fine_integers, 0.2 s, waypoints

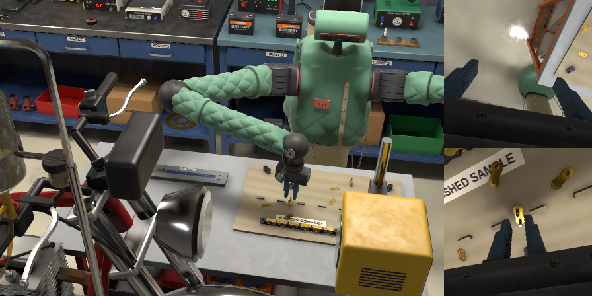R 695 -156 52, 0 0 -100, -28 -96 0, 20. L 647 427 279, 0 0 -100, 0 -100 0, 110. Base. Camera 2142 -201 1342, -79 -11 -60, -12 99 -1
69508,-15648,5190,31068,-4406,-2,1970,64676,42704,27858,31399,-4,-27,11000,0,0,0

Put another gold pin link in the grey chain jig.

69396,-15654,4764,31150,-4417,109,1570,64678,42697,27857,31396,-3,-32,11000,-4,-1,3
